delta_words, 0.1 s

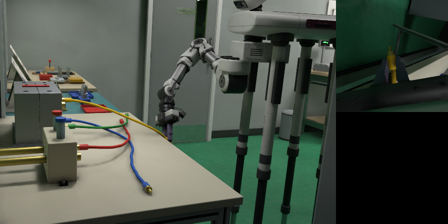R 24 451 1551, 7 81 -58, 64 -49 -60, 18. Base. Camera 1281, 1 21 98, 100 -6 0

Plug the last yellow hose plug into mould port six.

R left 5 up 21 away 6 ccw 1 close 17 B500500500
